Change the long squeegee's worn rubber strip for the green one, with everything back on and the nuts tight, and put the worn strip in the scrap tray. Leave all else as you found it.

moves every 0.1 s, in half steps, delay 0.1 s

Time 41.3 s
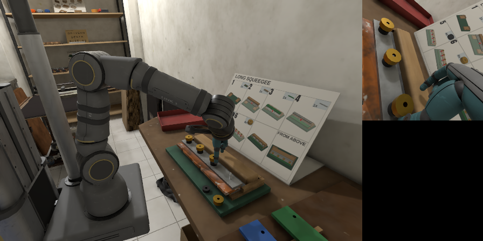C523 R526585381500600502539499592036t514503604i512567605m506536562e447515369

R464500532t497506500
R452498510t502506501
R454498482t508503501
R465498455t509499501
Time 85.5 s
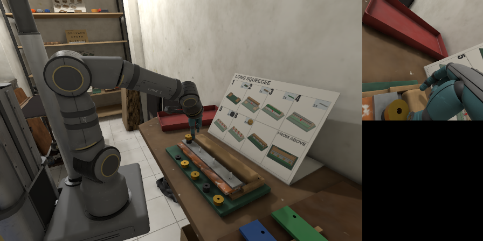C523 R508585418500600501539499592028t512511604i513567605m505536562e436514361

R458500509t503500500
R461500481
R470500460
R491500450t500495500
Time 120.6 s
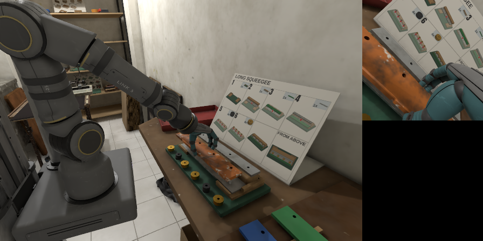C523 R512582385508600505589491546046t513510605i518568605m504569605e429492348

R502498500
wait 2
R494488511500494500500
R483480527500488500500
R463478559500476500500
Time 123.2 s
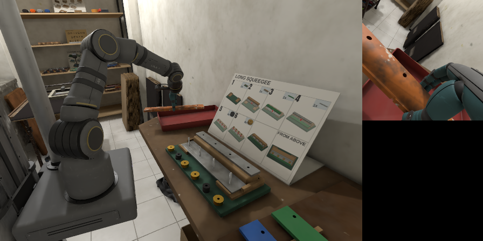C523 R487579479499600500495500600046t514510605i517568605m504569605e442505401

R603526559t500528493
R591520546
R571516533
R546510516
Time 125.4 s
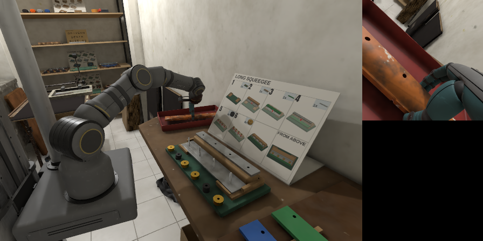C523 R509598492499600501494499600046t513510604i517568605m504569605e460531413

hold
hold
R500500498t501522496i501486498m499493499
R502500498t500507500i500495500m500497500
Rt500499500i500501500m500501500
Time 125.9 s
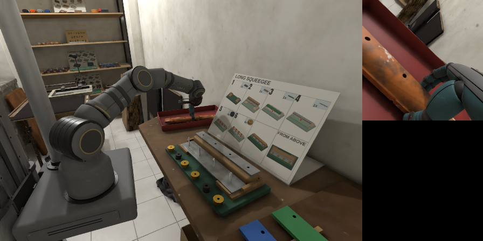C523 R509600492499600501494499600046t513510604i517568605m504569605e461531414

Rt500499500i499501500
Rt500499500i500502500m500502500
R500494498t500499500i500502500m500502500
R500476498t500494500i500506500m500506500
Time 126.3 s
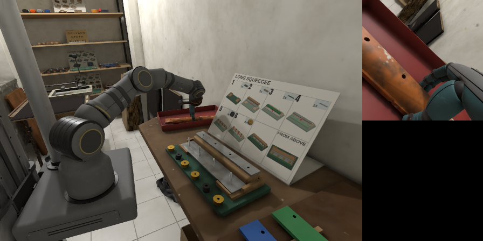C523 R509601492499600501494499600051t512507604i517570605m504570605e461532414

R500452498t500492500i500509500m500508500
R497420495t500494500i500506500m500506500
R490402488t500498500i501502500
R472402463e458422474
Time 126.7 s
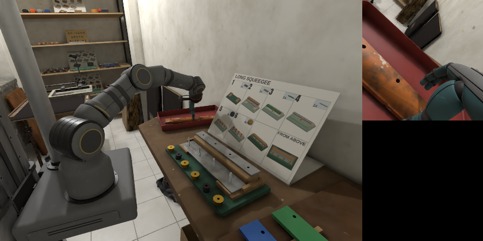C523 R509596492499600501494499600063t512501605i517577606m504577605e460529413

R455416433m499500500
R437438410
R427458396
R423472385
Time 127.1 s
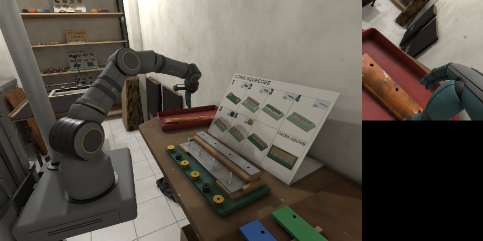C523 R503580483500600502495498600064t512501605i518577606m503578605e452514407

R424478375500502502500
R443480362498506502500
R465484352498512502500
R496488349498520502500
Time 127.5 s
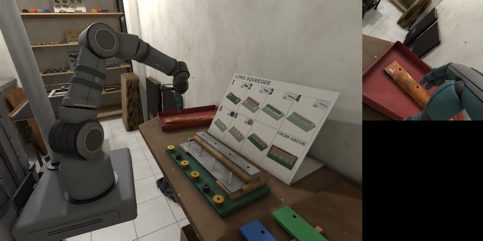C523 R492576467500600503495497600064t512501605i518577606m503578605e442498390

R522492354500524502500
R545496362500528502500
R560500368500530502500
R569502372500532500500
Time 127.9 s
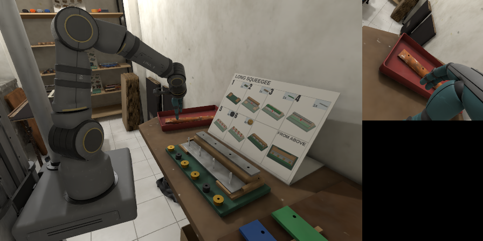C523 R492574440500600503509497600064t512501605i518577606m503578605e438492373

R573502371498534500500
R575502371498534500500
R573500371500534500500
R571498372500534500500
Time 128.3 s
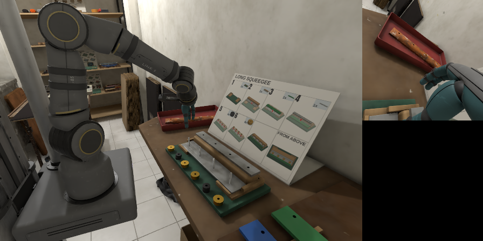C523 R503574419500600503527497596064t512501605i518577606m503578605e437491366

R569494372500532500500
R569494372500532500500
R569496370500532500500
R571498372500534500500e536508527
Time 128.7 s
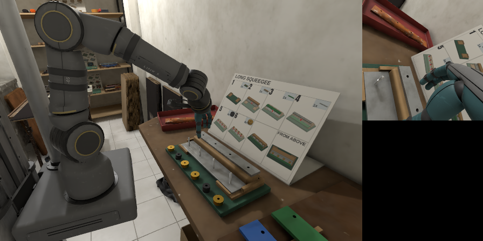C523 R515573399501600504545496589064t512501605i518577606m503578605e439491365

R571500374500534500500e547514535
R571498374498534498500e557518536
R571498370498532498500e566524530
R570496368498532498500
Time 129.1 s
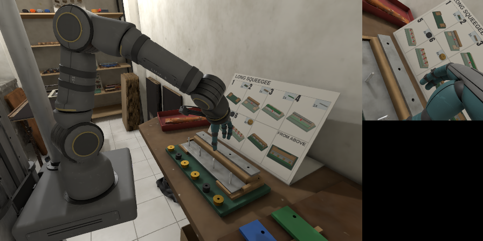C523 R527573378501600504561496579064t512501605i518577606m503578605e446493369

R570498368500532500500
R569500372500534500500
R570500376500534498500
R569502374500534498500
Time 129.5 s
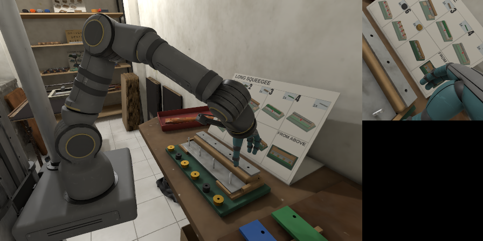C523 R538573357502600504574496567064t512501605i518577606m503578605e459499372

R565504369500532498500e579552469
R566506367500532498500e576558459
R565508369498530498500e572564448
R569518372498526498500e569574433
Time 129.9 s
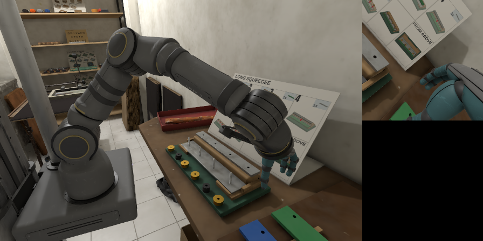C523 R550573336503600504586496552064t512501605i518577606m503578605e472507367

R571528374498522498500e567586418
R572542381500514498500
R568552390500508498500
R551556416
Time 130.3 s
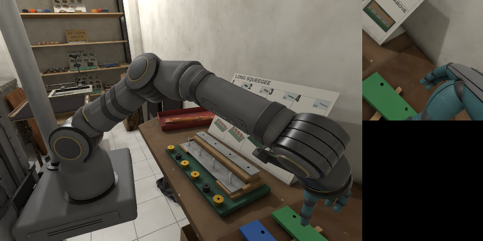C523 R561577315503600503592496540064t512501605i518577606m503578605e484521354

R534552445
R519536473
hold
hold
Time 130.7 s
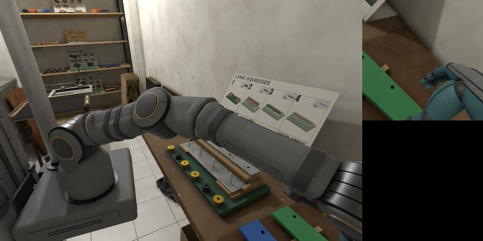C523 R568586303504600503592496539064t512501605i518577606m503578605e487534341

hold
hold
R500498502
hold
R500508500
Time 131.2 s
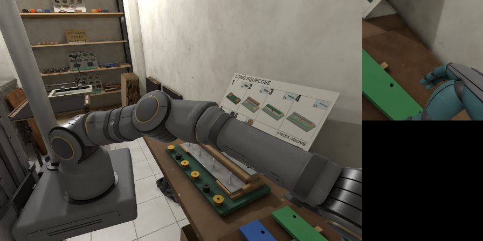C523 R569586303504600503592495539064t512501605i518577606m503578605e487535340

R500524500
R500540500500502500500
R500548500
R500548500
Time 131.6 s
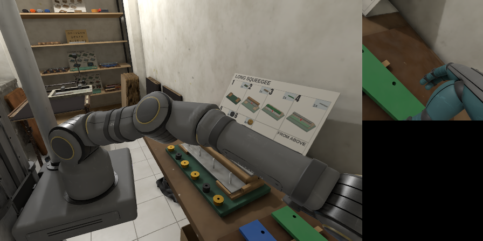C523 R569589303504600503592495539064t512501605i518577606m503578605e488536340

R500540502
R500526502
R500512502
hold
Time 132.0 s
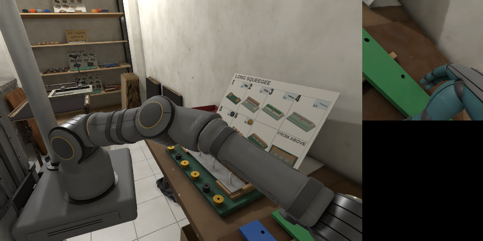C523 R569596303504600503592495538064t512501605i518577606m503578605e488538341

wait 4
R500500502
hold
hold
hold
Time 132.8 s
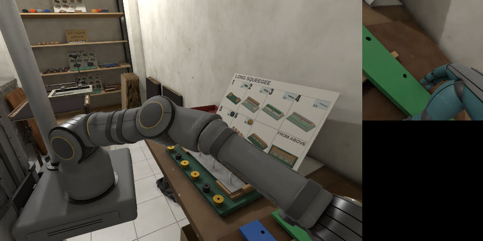C523 R568597303504600503592495538064t512501605i518577606m503578605e488538341

Rt500502500i500498500m500497500
Rt500505500i500496500m500495500
Ri500496500
Rt500505500i500496500m500495500
Rt500504500i500496500m500495500
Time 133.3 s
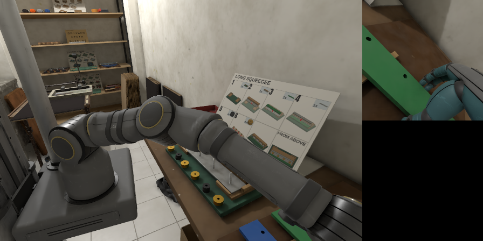C523 R568597303504600503592495538057t512504605i518574606m503574605e488538341

Rt500504500i500496500m500495500
Rt500504500i500496500m500495500
Rt500504500i500495500m501500500
Ri500498500m500498500
Rt501514499i500492499m500495499
Rt502523496i499486498m500491498
Rt502525496i499484498m500491498
Rt502526495i499483497m500489498
hold
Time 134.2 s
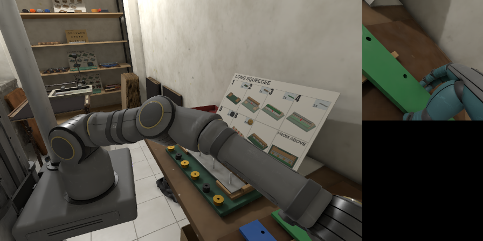C523 R568597303504600503592495538046t513510605i517568605m503569605e488538341

hold
R498480500
R498456502
R497424506
R492402513
R474402534e485430548
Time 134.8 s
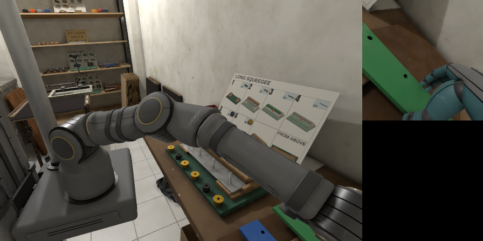C523 R568593303504600503592495538046t513509605i517568605m503568605e488535341

R453414561e476410579
R436438586
R427456603
R422472612500498502500
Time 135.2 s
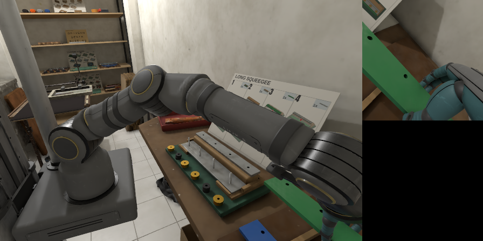C523 R562577311505600503592494538046t513509605i517568605m503568605e484522352

R418482620500496502500
R417488624502494502500t500526495i500484498e408420573
R417494624502494502500e399426557
R419496626502494502500e390434540
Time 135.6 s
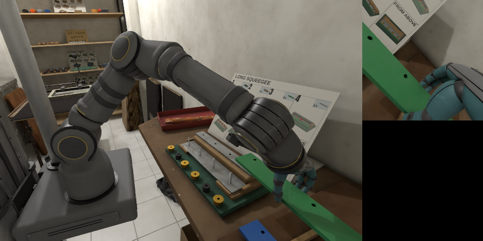C523 R549573330505600502592494539046t513509605i517568605m503568605e471506367

R419498624500494502500e380436515
R417496624500494502500e367442481
R414496621
R416498621501494504500
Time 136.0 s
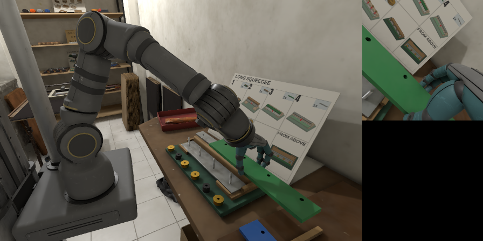C523 R536573351505600502591494542046t512509605i517568605m503569605e451495371

R422496620504494503500
R426490619502492500500
R429484614
R437486595498496498500
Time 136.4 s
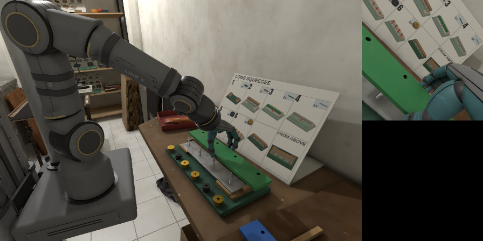C523 R522573371503600503590496544046t512509605i517568605m503569605e431491351

R449492572
R470496543500498500500
hold
hold
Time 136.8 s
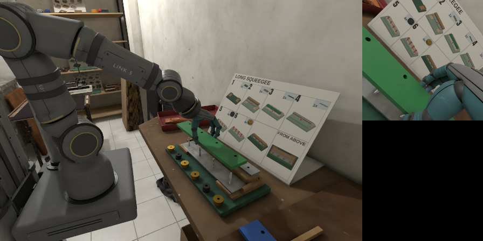C523 R513571384505600502589495546046t512509605i517568605m503569605e422492349

hold
hold
Rt503526495
hold
hold
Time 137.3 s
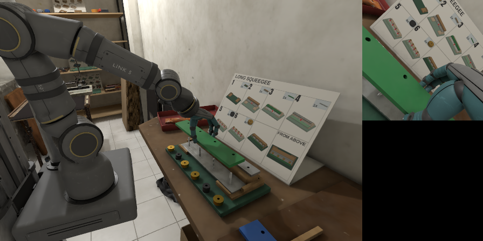C523 R513571385504600503589495546046t512509605i517568605m503569605e422492349

R502500498
hold
hold
hold
R500500502500498500500
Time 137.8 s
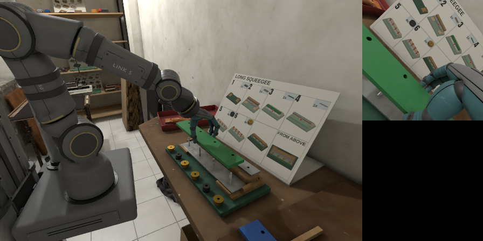C523 R513571385504600503589495546046t513509605i517568605m503568605e422492349

R498500502
hold
hold
hold
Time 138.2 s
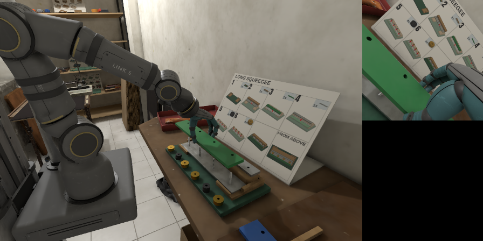C523 R512571385504600503588495547046t513509605i517568605m503568605e422492349

hold
R502508500e500510502
R502524500e500526502
R502544500e502542502
R500558500e504552501
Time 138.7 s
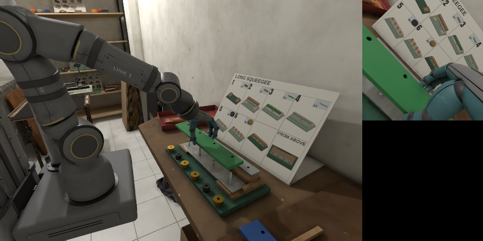C523 R512573385504600503588495547046t513509605i517568605m503568605e422493349

R500562500e504554501
R500554500e500554500
R502540500e496550499
Re496534499
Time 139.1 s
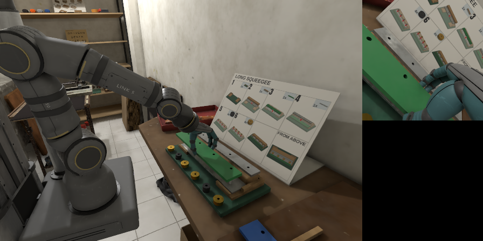C523 R512583385504600503588495547046t513509605i517568605m503568605e423502350

R502506498t501526494
hold
hold
hold
hold
